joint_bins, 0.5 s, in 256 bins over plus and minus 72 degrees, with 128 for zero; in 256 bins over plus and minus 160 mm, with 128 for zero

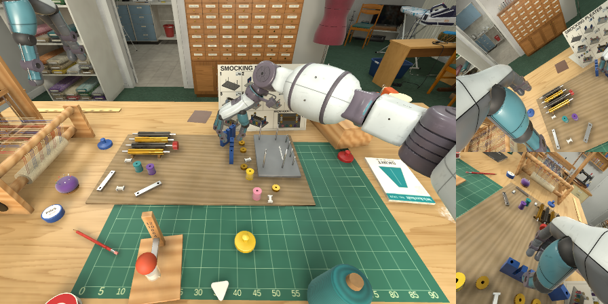R joints 102 28 -83 72 109 -64 -51, 818 -14 111, 0 0 -100, 5 100 0, 34, tips 22 30 153, 33 84 154, 9 85 154. L joints 8 122 26 115 98 -57 43, 645 360 435, 0 0 -100, -100 0 0, 119, tips 21 13 152, 30 -130 154, 6 -130 154. Torso joints 490. Base. Head 0 41. Camera 194 0 583, 75 0 -66, 0 -100 0

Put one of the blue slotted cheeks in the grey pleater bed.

125 127 128 126 127 129 125 78 128 128 128 128 130 128 128 129 128 128 128 128 128 128 128 128 255 128 128 128 128 128 128 128 128 128 128 128 128 128 128 128
